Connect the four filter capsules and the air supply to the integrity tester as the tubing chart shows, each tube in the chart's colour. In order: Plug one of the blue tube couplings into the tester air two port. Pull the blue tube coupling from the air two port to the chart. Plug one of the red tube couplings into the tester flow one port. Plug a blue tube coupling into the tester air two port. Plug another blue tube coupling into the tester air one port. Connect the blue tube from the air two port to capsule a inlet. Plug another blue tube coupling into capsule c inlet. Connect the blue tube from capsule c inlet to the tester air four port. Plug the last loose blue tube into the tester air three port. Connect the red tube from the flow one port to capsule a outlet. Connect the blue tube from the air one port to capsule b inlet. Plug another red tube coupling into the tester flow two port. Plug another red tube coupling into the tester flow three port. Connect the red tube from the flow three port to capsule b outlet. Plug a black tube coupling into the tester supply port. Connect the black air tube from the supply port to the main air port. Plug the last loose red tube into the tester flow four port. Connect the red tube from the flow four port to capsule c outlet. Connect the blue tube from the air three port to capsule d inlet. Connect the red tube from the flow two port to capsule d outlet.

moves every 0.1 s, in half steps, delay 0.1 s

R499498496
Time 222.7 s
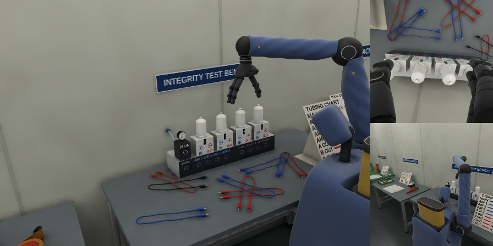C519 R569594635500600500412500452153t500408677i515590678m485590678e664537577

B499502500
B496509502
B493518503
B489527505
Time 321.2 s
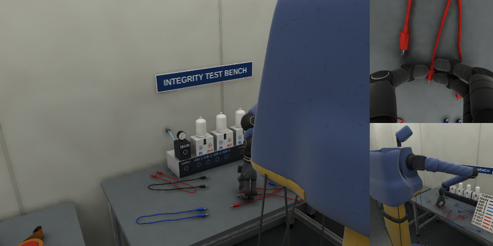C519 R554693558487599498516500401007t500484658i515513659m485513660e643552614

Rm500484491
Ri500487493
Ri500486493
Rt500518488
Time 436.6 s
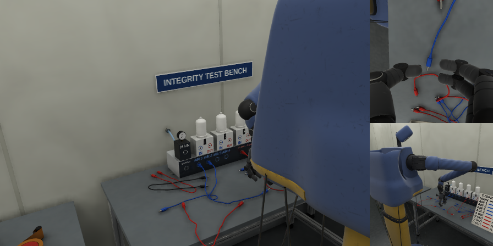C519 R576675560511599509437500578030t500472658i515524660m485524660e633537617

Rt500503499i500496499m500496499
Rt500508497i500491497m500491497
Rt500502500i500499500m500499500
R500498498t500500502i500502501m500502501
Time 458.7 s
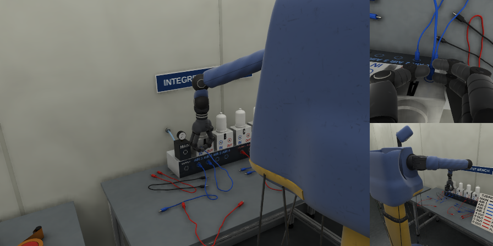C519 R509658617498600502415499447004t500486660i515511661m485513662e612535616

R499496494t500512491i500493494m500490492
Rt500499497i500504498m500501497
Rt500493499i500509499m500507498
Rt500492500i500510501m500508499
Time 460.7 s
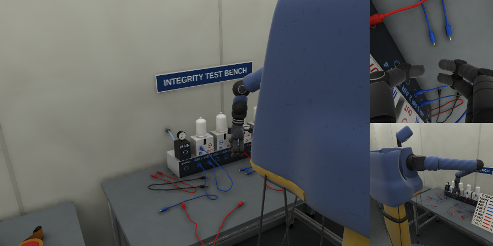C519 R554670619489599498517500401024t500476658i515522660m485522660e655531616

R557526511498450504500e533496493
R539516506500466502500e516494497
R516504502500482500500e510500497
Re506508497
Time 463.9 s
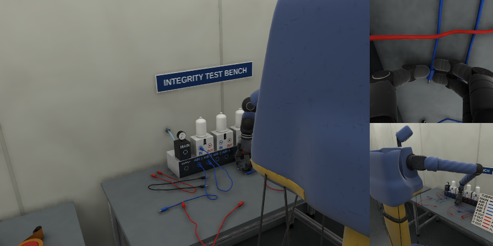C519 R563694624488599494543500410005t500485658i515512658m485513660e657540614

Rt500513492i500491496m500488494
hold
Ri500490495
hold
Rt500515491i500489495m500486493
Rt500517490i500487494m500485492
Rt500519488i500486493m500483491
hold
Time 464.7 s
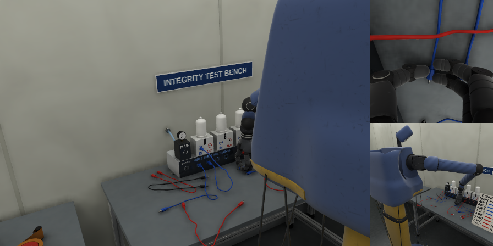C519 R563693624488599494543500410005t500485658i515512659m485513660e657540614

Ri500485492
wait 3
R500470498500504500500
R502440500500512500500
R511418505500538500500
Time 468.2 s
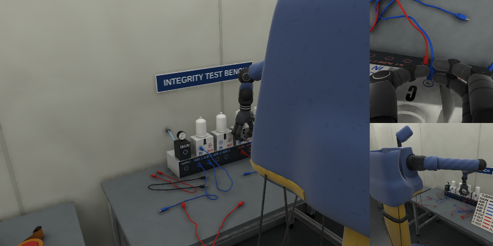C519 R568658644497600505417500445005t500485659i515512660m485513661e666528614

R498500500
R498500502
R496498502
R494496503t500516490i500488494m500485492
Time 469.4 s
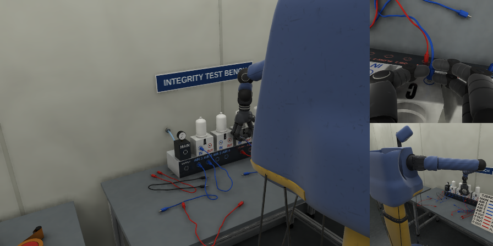C519 R568659646497600505417500445004t500485659i515511659m485512661e664528614

R493494509504500504500
R491494511509500505500
R491494513
R489494513504500502500
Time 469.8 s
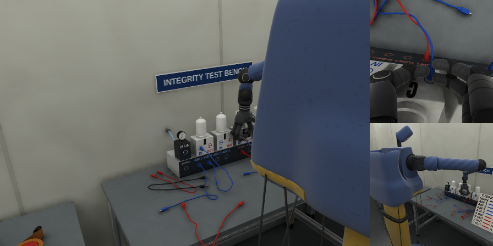C519 R567659647495600507417500445004t500485659i515511659m485512661e665529614

hold
R491494511
hold
hold
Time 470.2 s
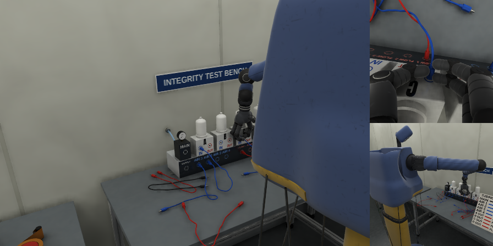C519 R567659647495599509417501444004t500485659i515511659m485512661e665529614

R496492500496502498500
R501492492492502497500
R501494490494500497500
hold
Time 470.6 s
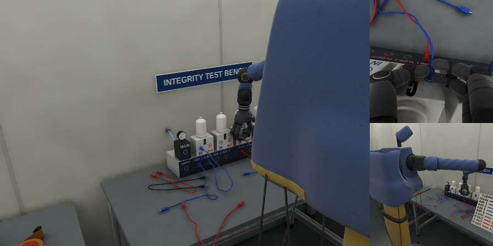C519 R567659647496600505417500445004t500485659i515511659m485512661e664529614

hold
Rt500518488i500488493m500484491
R499494494t500509494i500496497m500493495
Rt500498499i500506500m500504498
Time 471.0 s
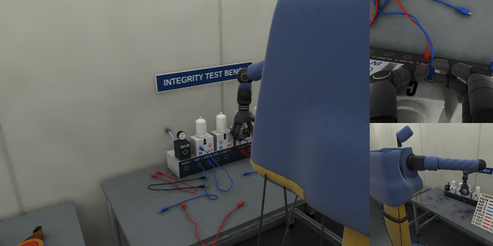C519 R567658647497600505417500445004t500485659i515511659m485512661e664529615

R499496494t500493500i500509501m500508499
Rt500493500i500510501m500508499
Rt500494500i500506501
Rt500498499i500502500m500502500
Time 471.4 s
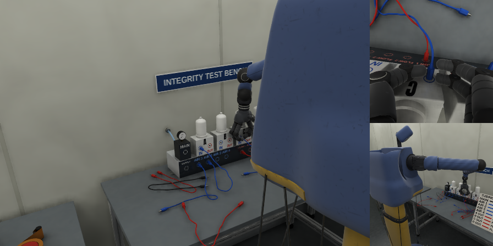C519 R567658646497600505417500445018t500479659i515520660m485519660e664529615

Rt500500499
Rt500501500
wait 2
R502494496
hold
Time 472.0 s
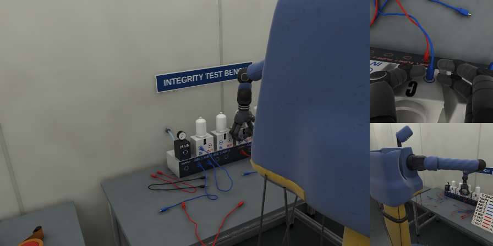C519 R567658646497600505417500445020t500478659i515520660m485521660e664529615

hold
hold
R503470488500496500500t500498500i500502500m500502500
R506450473500488500500
R505472447502462502500t500498500e527484493
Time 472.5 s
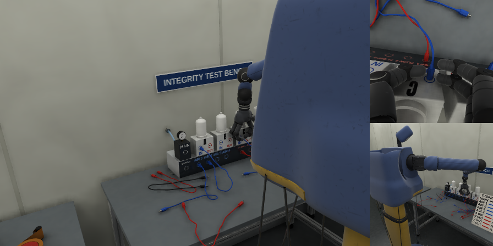C519 R567657646497600505417500444020t500478659i515521660m485521660e665528614

R501514426502434504500e522498494
R500546416502418504500e516512495
R498556418502414504500e512522495
R496556418503414506500e510520495
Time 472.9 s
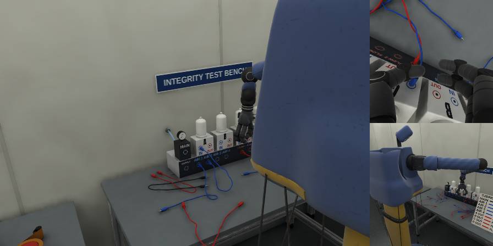C519 R568657633493600504447500415024t500476659i515522660m485522660e670526613

R496556418501416506500
R497552422501420506500
R497548430499428506500
R497536446499444506500
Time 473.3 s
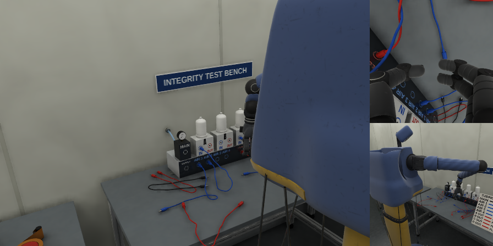C519 R567670616489599500505500400024t500476659i515522660m485522660e670530613

R498522462498462504500
R500510478500480502500
hold
hold
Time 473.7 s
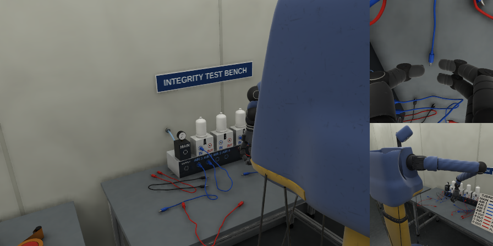C519 R567676608487599495535500406024t500476659i515522660m485522660e670533612

hold
hold
hold
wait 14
R500520496e492510501
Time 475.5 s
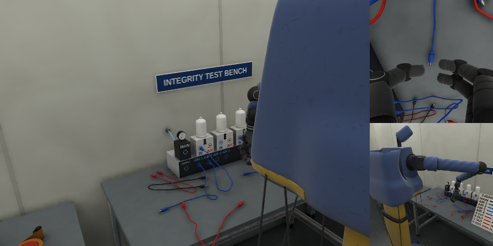C519 R567676608487599495535500406024t500476659i515522660m485522660e670533612

R500542496e484520502
R499558494e484532500
R499560494e484538498
R502550496e490532497
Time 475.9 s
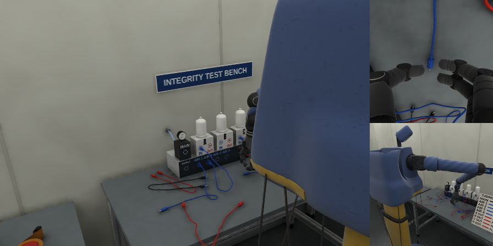C519 R567685607487599495535500406024t500476659i515522660m485522660e667537613

R502536498e490522499
R500522496
R500514496
hold
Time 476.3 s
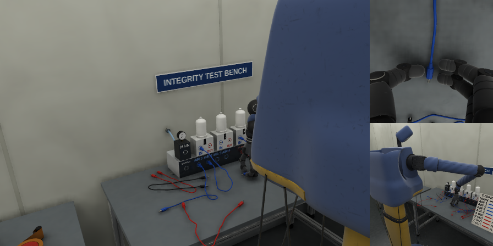C519 R567693607487599495535500406024t500476659i515522660m485522660e664542613

R500500498
hold
Ri500501501
Rt500505500i500497501m500496500
Rt500506500i500496501
Rm500495500
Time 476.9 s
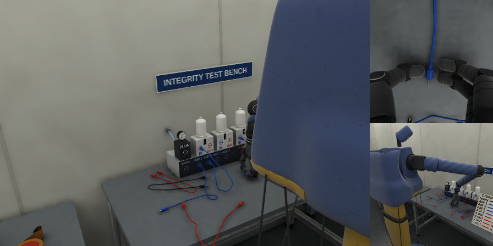C519 R567693607487599495535500406023t500477659i515522659m485522660e664542612

Rt500503500i500496501m500495500
Rt500503500i500496501m500495500
Rt500503500i500496501m500495500
Rt500504500i500496501m500495500
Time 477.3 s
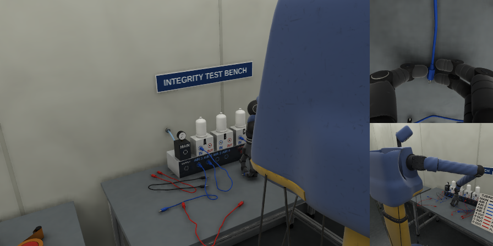C519 R567693607487599495535500406011t500482659i515516659m485516660e664542612

Rt500498500i500496501m500501500
R500500498t500503498i500498500m500497499
Rt500511493i500493496m500491495
Rt500518489i500488493m500485492
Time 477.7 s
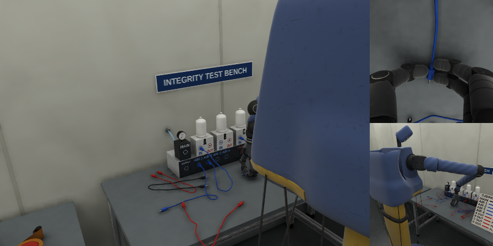C519 R567693607487599495535500406009t500483659i515513660m485514660e664542612

Rt500519488i500486492m500484491
hold
hold
hold
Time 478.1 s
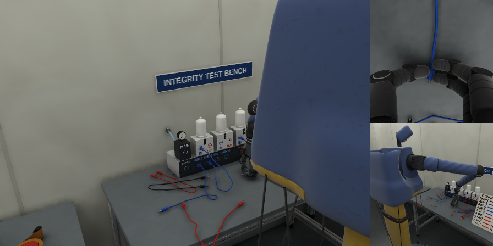C519 R567693607487599495535500406005t500486658i515512659m485514660e664542612

Rt500518488m500483491
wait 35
R498470498500506500500
R492444499500514500500
R476440504500540500500
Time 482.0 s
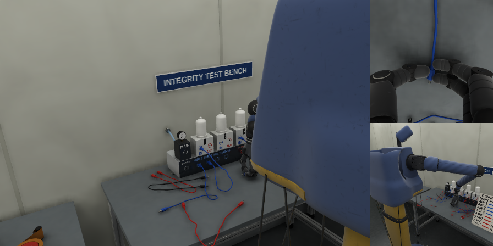C519 R567692607487599495533500406005t500486658i515512659m485514660e665542612

R463456510500566500500e488496503
R455472512500580498500
R453478512500582498500
R455480512500584500500
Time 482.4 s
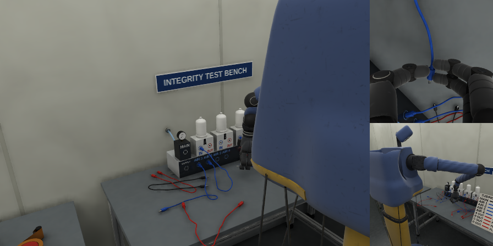C519 R560682610486599501493500400005t500486658i515512659m485514660e664540613

R461478516500584500500e466512505
R476478522500580500500e470506505
R487478533500574500500e480508502
R492492545500556500500e482508502
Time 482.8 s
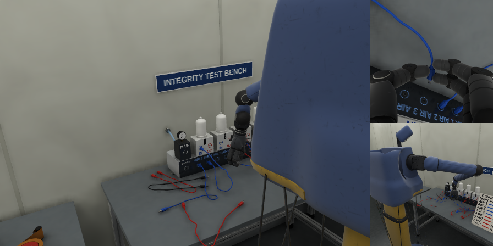C519 R553678614489599509438500422005t500486658i515511659m485514660e657542614

R487506553502538500500
R483514550502520498500
R481516538t500517489i500488494m500484492
R488508521t500515491i500489495m500486493
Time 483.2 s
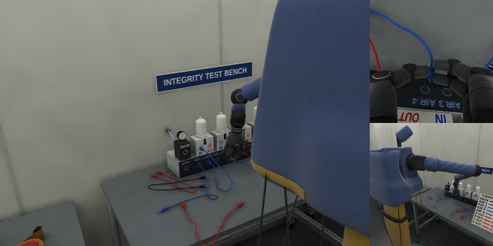C519 R551680625492599511417500445005t500486658i515511659m485514660e653544614

Rt500513492i500490496m500487494
R500496498i500490495
Rt500514492
hold
